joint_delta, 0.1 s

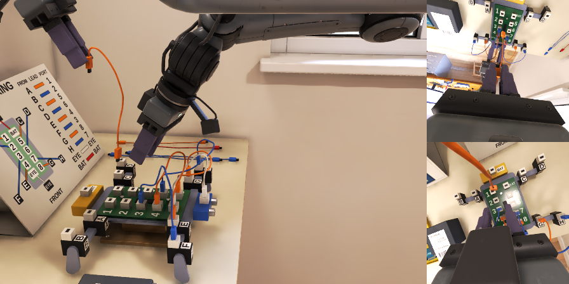R joints 57 1 -95 96 -52 -39 93, 309 207 187, 15 48 -86, 94 -34 -3, 31. L joints 40 87 -41 128 -74 23 35, 322 307 361, -7 -49 -87, 99 -13 0, 13. Torso joints 607. Base. Camera -409 92 504, 92 -2 -38, -2 -100 0

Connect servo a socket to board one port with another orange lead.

R490488498478531492491503 L500500500499500500500487
